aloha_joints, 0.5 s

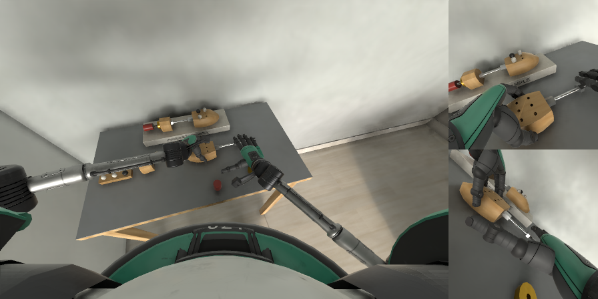R joints -2 29 -38 107 -15 -39 40, 427 -85 798, 31 4 -95, 90 31 31, 96, tips 123 19 41, 27 145 95, 4 153 102, -18 145 98, -40 122 85. L joints 45 48 -83 108 9 -54 107, 450 96 827, 10 -36 -93, -96 -27 0, 76, tips 17 -4 124, 25 -94 125, 7 -95 125, -10 -43 56, -22 -42 51. Torso joints 347. Base. Head 0 54. Camera 86 0 1392, 55 0 -83, 0 -100 0
[0.789, 0.835, -1.453, 1.884, 0.155, -0.939, 1.867, 0.79, 0.017, -0.004, 0.124, 0.025, -0.094, 0.125, 0.007, -0.095, 0.125, -0.010, -0.043, 0.056, -0.022, -0.042, 0.051, -0.026, 0.505, -0.667, 1.866, -0.256, -0.677, 0.690, 1.00, 0.123, 0.019, 0.041, 0.027, 0.145, 0.095, 0.004, 0.153, 0.102, -0.018, 0.145, 0.098, -0.040, 0.122, 0.085, 0.347, 0.000, 0.000, 0.000, 0.002, 0.951]

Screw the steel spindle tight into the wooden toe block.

[0.787, 0.831, -1.455, 1.876, 0.155, -0.938, 1.863, 0.63, 0.016, -0.050, 0.114, 0.022, -0.071, 0.125, 0.007, -0.072, 0.122, -0.011, -0.043, 0.056, -0.022, -0.042, 0.051, -0.005, 0.538, -0.659, 1.985, -0.183, -0.781, 0.652, 1.00, 0.124, 0.019, 0.041, 0.027, 0.144, 0.096, 0.004, 0.154, 0.101, -0.018, 0.144, 0.099, -0.040, 0.122, 0.085, 0.347, 0.000, 0.000, 0.000, 0.002, 0.950]
